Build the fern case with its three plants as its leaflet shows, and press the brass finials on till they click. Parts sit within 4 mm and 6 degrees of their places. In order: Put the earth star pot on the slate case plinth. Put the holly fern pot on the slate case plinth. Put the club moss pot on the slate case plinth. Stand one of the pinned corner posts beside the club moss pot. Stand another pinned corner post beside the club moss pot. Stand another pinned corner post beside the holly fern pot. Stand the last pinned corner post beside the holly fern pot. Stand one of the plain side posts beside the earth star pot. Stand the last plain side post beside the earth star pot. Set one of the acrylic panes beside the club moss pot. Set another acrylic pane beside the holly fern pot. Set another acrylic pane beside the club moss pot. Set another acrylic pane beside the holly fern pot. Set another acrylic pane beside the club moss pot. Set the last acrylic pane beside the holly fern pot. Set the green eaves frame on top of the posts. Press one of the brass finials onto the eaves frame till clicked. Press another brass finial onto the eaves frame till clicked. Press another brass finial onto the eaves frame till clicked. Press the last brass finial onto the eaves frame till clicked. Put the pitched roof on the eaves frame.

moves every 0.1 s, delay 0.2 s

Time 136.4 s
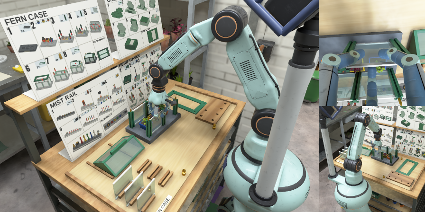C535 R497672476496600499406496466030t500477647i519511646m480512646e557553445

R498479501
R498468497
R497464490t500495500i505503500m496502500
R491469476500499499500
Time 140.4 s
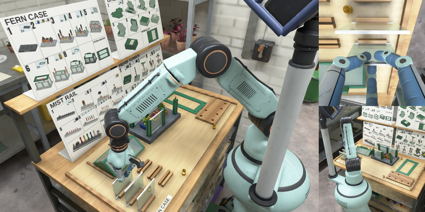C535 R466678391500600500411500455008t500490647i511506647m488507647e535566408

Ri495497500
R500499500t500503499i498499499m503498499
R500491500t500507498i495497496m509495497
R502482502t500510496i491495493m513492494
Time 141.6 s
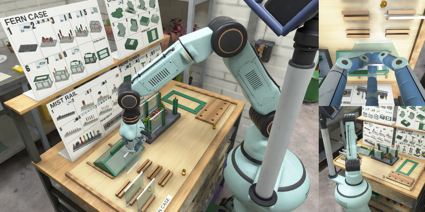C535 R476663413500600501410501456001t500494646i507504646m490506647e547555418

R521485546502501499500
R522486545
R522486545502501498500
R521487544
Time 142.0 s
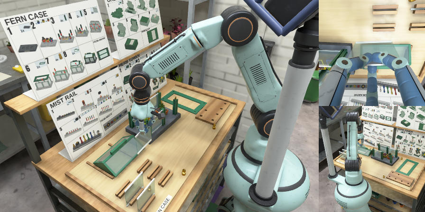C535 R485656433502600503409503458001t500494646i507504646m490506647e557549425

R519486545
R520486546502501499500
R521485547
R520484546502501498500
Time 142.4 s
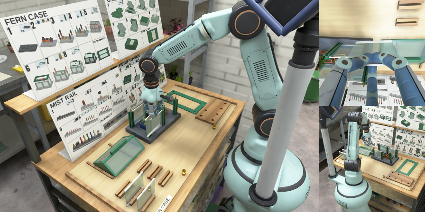C535 R495649455503600504409505459001t500494646i507504646m490506647e567545432

R519483547
R518483547502501499500m513490491
R518484545502501499500
R519487542
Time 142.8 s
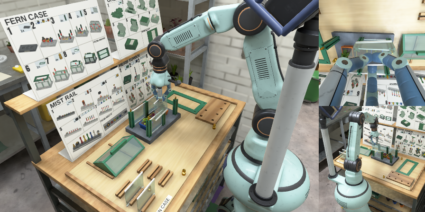C535 R503643473505600505409506460001t500494646i507504646m490506647e570544435

R518489541502500499500
R516492537502501499500
R510501524
R505509510501500499500
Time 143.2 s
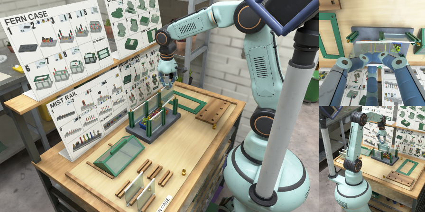C535 R511637492505600507408508461001t500494646i507503646m490506647e573544440

R501508502
R500503500
hold
hold
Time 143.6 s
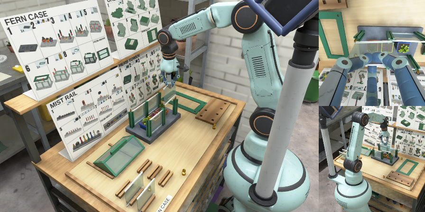C535 R512640496507599508408509461001t500494646i507503646m490506647e572545442

R500505501502501501500
R499509501504503502500
R500509501504503502500
R500508501503502502500
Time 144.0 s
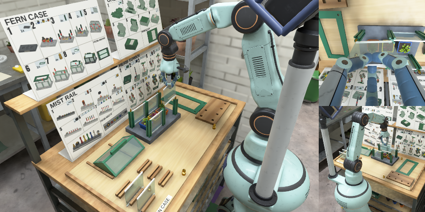C535 R513641497506599510408509462001t500494646i507503646m490506647e572545442

R500509500502501501500
R499510500
R498508499
R498506498
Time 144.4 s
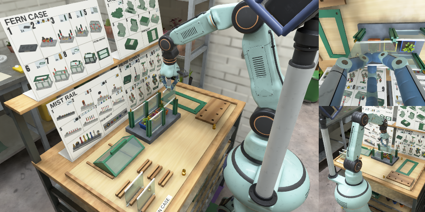C535 R512646497504599514407509465001t500494646i507503646m490506647e572545442

R500507499499500501500
R502510502497500502500
R503513504496500503500
R503515505496500504500
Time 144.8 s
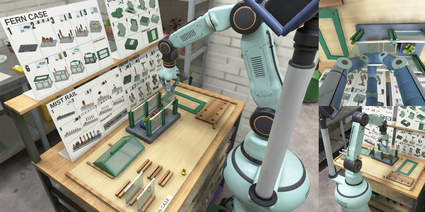C535 R512649497503599512407507465001t500494646i507503646m490506647e571546443

R502510503497500503500
hold
hold
hold
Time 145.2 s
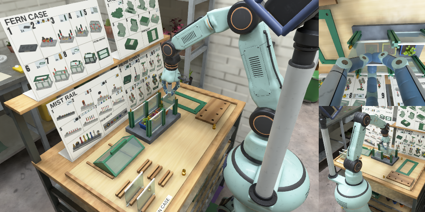C535 R513653498499600507406502465001t500494646i507503646m490506647e570546445

hold
R501508500
R501517500499500501500
R501526502
R501532502499500502500
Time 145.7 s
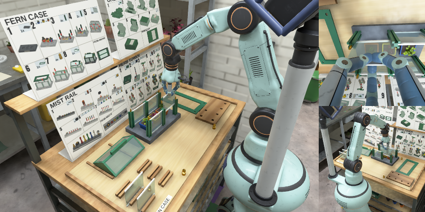C535 R513656498499600507406501465001t500494646i507503646m490506647e569547446

R501530501
R502522501
R502516500500500501500
R501511500
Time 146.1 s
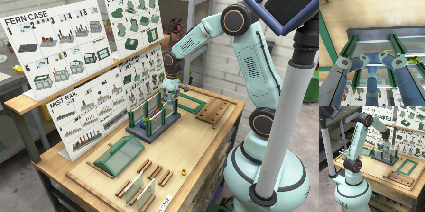C535 R513667498497600506406499465001t500494646i507503646m490506647e566550450

hold
R500502500
hold
hold
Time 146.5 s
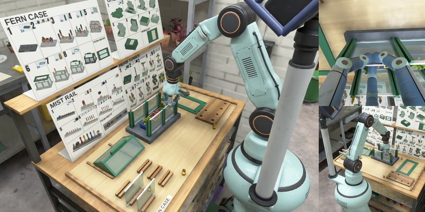C535 R514671498496600506406498465001t500494646i506503646m490506647e564551452

Rt500504498i494497497m507494496
Rt500499500i499500500m501500500
Rt500498500i502501500m498501500
Rt500496500i504502500m497502500
Rt500489500i509505500m492504499
Rt500485500i512507500m488506499
R500500500t500489500m493503499
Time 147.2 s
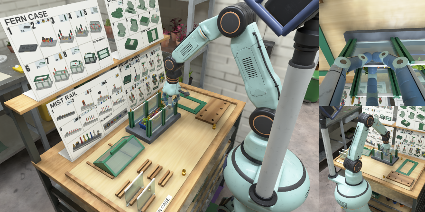C535 R514672499496600506406498465008t500490646i509505646m487508647e564551452

Rm498501500
hold
Ri500501501
hold
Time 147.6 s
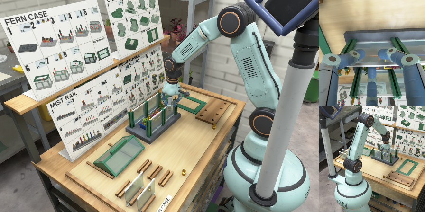C535 R514672499496600506406498465030t500477646i520511646m480512646e564551452

hold
R501490499
R501480497
R497473489
R492474479t500495500i504502499m496502500
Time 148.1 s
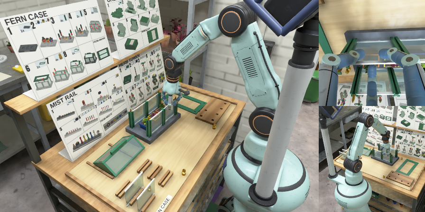C535 R514668498496600506406498465030t500477646i520512647m480512646e566550450

R486486465499499499500
R482498454i504502500
R481502450499499499500
R482501449499498500500
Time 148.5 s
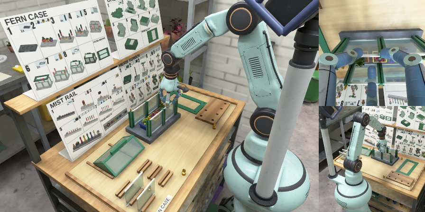C535 R510661487497600505407499464037t500473646i523513646m477513646e569547444

R484502448498498500500
R484503446
R484501447498499499500
R483499447
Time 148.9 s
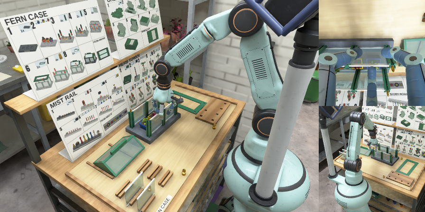C535 R501662461497600504407499462039t500472646i524514647m476514646e567545435

R483500448499498500500
R483502449498498500500
R483503450
R483505449498499500500
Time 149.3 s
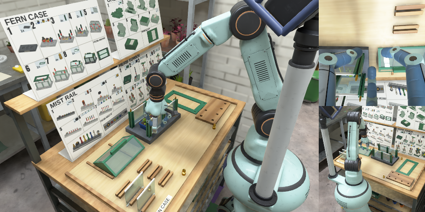C535 R495662441498600504408500460039t500472646i524514647m476514646e564546429

R483504449499498500500
R483503449499498499500
R483502447498499499500
R484502445498499500500
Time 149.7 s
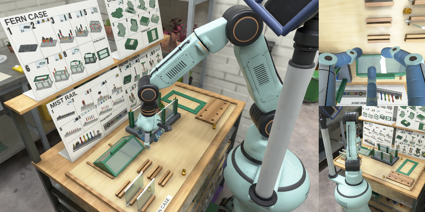C535 R487663416499600503409501458039t500472646i524514647m476514646e557549421

R484502446498498500500
R485502450
R485506456498499500500
R488511465
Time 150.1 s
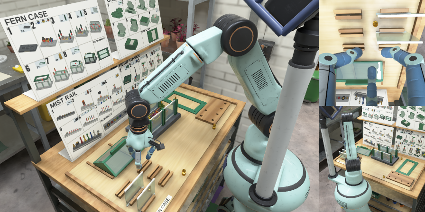C535 R481664393500600501410501456039t500472646i524514647m476514646e550553411

R493516480499499500500
R497517493
R499512500
hold
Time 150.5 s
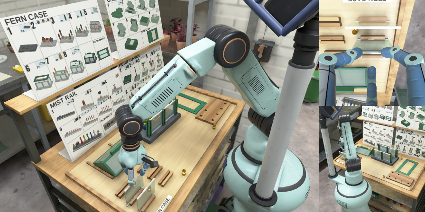C535 R477669383501600500410501455039t500472646i524514647m476514646e545558406

hold
hold
R500507500
R499514499t500504500i496498500m504498500
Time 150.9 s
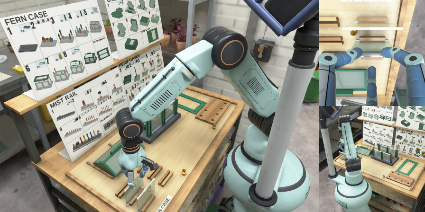C535 R477671383500600500411500455039t500472646i524514647m476514646e544559406

R499516499
R499513499500500501500t500504500i496497500m504498500
R500508499t500504500i496497500m504498500
Rt500504500i496497500m504498500
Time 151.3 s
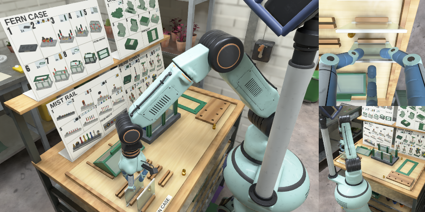C535 R477677383500600500410500455031t500476646i521512647m480512646e541561405

Rt500504500i495498500m504498500
Rt500504500i495498500m504497500
Rt500504500i495498500m504497500
Rt500504500i495497500m504497500
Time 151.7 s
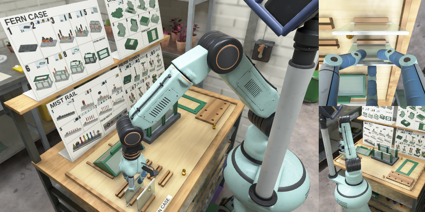C535 R477678382500600500410500455022t500480646i516509647m484510646e541561405

Rt500504500i495497500m504498500
Rt500504500i495497500m504498500
Rt500504500i495497500m504498500
Rt500504500i495497499m502499500
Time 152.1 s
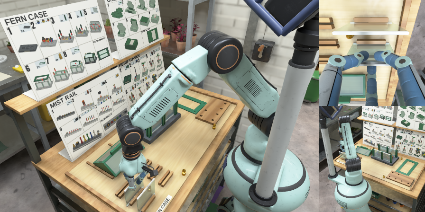C535 R477678382500600500410500455011t500486646i510506647m488507647e541561405

Rt500504500i499500499m500500499
Rt500505500m500500499
R500499500t500505500
R500491501t500501500i497499499m503498499
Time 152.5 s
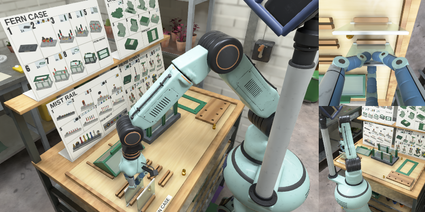C535 R477678382500600500411500455006t500491647i508505647m488507647e541561405

R500483502t500503497i492496496m508495495
R500480506500497500500t500507495i488493493m513492492
R499480511500494500500t500509495i488493493m514492492
R498483522501489500500m513493493
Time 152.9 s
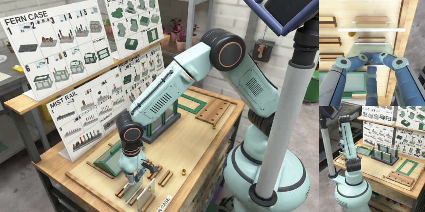C535 R477672384499600500411499454002t500492646i506503646m489506646e544559406

R498484532502484500500
R499485536502482500500m512493493
R499484537502482500500
R501485537502482500500
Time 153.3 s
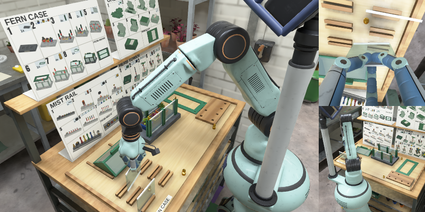C535 R476666394499600501421500439001t500492646i506503646m490506646e546556410

R502486537502482500500
R501486538502482500500
R501484538502482500500
R501484536502482500500
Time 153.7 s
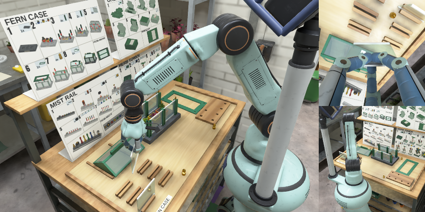C535 R476659413498600503444502417001t500492646i506503646m490506646e552552419

R502485536502482500500
R502486536502483500500
R500486536502482500500
R499486536502482500500
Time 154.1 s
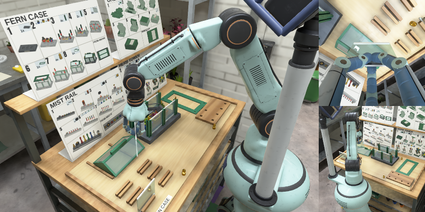C535 R477652428497600505467503406001t500493646i506503646m490506646e556549424

R500486537502482500500
R500486537502482500500
R499486538502482500500
R500486538502482500500
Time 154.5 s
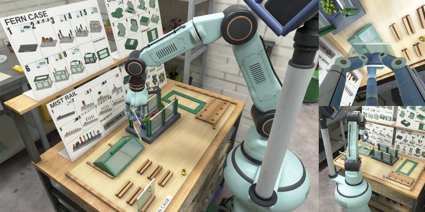C535 R476647443495600505491505401001t500493646i506503646m490506646e558549428

R502486537502482500500
R502485538502482500500
R501485538502483500500
R500489531502485500500
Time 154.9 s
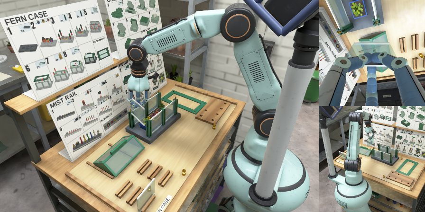C535 R476640459494600506518507402001t500493646i506503646m490506646e559548433

R500495522502487500500
R500503512501493500500
R499509506
R500508503
